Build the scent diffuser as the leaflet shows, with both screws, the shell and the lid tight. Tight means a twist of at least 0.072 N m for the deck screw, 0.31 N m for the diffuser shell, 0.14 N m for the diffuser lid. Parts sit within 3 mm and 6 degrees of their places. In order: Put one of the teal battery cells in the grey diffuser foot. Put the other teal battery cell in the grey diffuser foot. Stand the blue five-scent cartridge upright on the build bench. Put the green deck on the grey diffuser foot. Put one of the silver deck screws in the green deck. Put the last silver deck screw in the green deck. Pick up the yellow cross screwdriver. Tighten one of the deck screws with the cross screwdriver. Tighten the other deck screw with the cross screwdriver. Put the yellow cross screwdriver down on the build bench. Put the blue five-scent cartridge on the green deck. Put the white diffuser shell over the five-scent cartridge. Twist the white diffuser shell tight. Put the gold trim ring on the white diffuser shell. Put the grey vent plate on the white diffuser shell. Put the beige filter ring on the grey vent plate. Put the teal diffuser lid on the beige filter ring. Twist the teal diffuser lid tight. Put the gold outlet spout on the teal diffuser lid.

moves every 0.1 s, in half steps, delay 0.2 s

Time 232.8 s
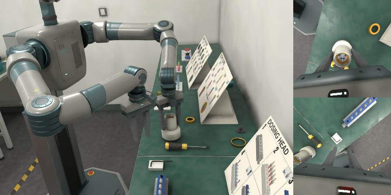C526 R481660473500600500418500443044e415595418 L513684529500600500587500550074e514583607

L497498503500354500500e500506500
L497498503500354500500e500508500
L499498503500354500500e500508500
L498498501500354500500e499508498
L498498501500352500500e499508498
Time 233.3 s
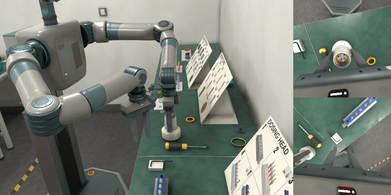C526 R481660473500600500418500443044e415595418 L512684529500600500505500600074e514583608

L498498501500352500500e499508498
L501498502502354499500e499510498
L501498502502354499500e499510496
L501500502500354500500e499510498
L498500501500354500500e499508498
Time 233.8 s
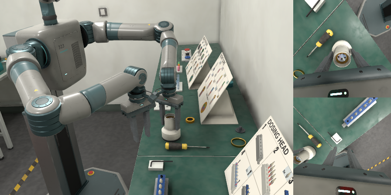C526 R481660473500600500418500443044e415595418 L513684529500600500418500557074e514584608

L499500503500354500500e499510498
L499498503500354500500e499510498
L501496502500352500500e499510498
L499498503500352500500e499510498
L499498503500360500500e499510498
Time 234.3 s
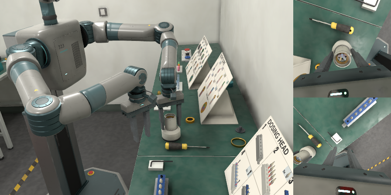C526 R481660473500600500418500443044e415595418 L513684529500600500408500460074e514585608

L499498503500398500500
L499498503500442500460
L499498503500476500460
L499498503500492500460
L499500503500498500490
